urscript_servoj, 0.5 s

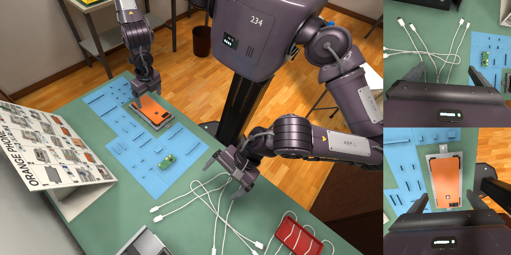R joints 108 56 -122 126 -71 -1 66, 371 -222 92, 0 0 -100, -100 -2 0, 97. L joints 32 61 -31 126 -84 -29 134, 450 223 126, 40 -15 -91, -3 -99 15, 110. Torso joints 745. Base. Camera 676 269 719, -43 -35 -83, -69 72 6
servoj([1.8910, 0.9761, -2.1267, 2.1974, -1.2308, -0.0246, 1.1516]) # right
rq_move(30) # right
servoj([0.5583, 1.0667, -0.5378, 2.1932, -1.4674, -0.5034, 2.3425]) # left
rq_move(0) # left
set_torso([0.745])
set_base([0.000, 0.000, 0.0000])

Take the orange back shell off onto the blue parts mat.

servoj([1.7299, 0.9409, -2.1557, 2.1114, -1.1238, -0.1512, 1.0935]) # right
servoj([0.5525, 1.0676, -0.5390, 2.1925, -1.4603, -0.5074, 2.3378]) # left
set_torso([0.747])
set_base([0.000, 0.000, 0.0001])
